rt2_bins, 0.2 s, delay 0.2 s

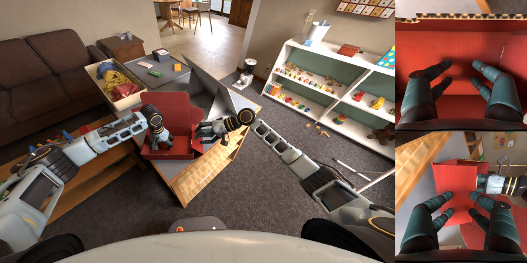R 475 -33 919, 4 82 -57, 3 57 82, 28, tips 19 -22 131, 19 22 131, -19 22 131, -19 -22 131. L 485 152 837, 1 0 -100, 5 100 0, 36, tips 18 28 130, 19 -24 130, -19 -25 131, -19 27 131. Base. Head -3 53. Camera 125 -5 1416, 61 -3 -80, -5 -100 0

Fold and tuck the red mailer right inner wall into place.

0 128 121 129 132 128 126 190 128 128 128 128 128 128 128 128 128 128 128 128 128 128 128 128 128 128 169 128 128 128 128 128 128 128 128 128 128 128 128 128 128 128 128 128
